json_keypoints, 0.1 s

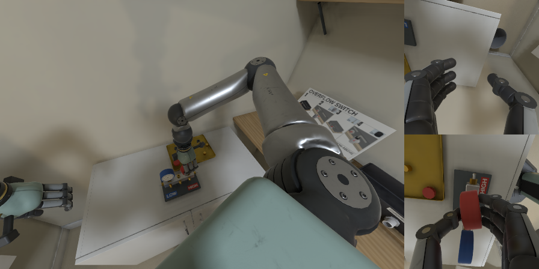R 430 -220 175, -1 0 -100, -99 10 1, 22, tips 0 -21 144, 23 18 146, 0 19 146, -23 21 147. L 501 211 319, 19 -4 -98, 19 98 0, 52, tips 0 36 145, 23 -34 147, 0 -34 147, -23 -34 147. Base. Head -40 46. Camera 116 -52 758, 53 -45 -72, -64 -77 0
{"right": {"points": [431.2, -220.3, 294.9, 451.4, -222.2, 174.8, 409.3, -218.0, 175.1], "thumb": [0.0, -20.7, 144.4], "index": [23.0, 18.0, 146.2], "middle": [0.0, 19.3, 146.5], "ring": [-23.0, 20.6, 146.9]}, "left": {"points": [478.0, 215.4, 436.5, 507.5, 246.3, 318.7, 493.5, 175.6, 318.7], "thumb": [0.0, 35.9, 144.8], "index": [23.0, -33.6, 147.0], "middle": [0.0, -33.9, 146.6], "ring": [-23.0, -33.8, 146.6]}, "base": [0.0, 0.0, 0.000], "head": [-0.695, 0.798]}

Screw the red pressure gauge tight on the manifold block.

{"right": {"points": [432.1, -219.2, 295.2, 444.9, -224.3, 175.2, 419.2, -214.7, 175.2], "thumb": [0.0, 1.0, 135.1], "index": [23.0, 6.4, 141.8], "middle": [0.0, 6.0, 142.0], "ring": [-23.0, 5.1, 142.0]}, "left": {"points": [478.4, 215.8, 436.3, 507.9, 246.8, 318.5, 493.9, 176.0, 318.5], "thumb": [0.0, 35.5, 145.1], "index": [23.0, -33.8, 147.0], "middle": [0.0, -34.3, 146.4]}, "head": [-0.693, 0.798]}
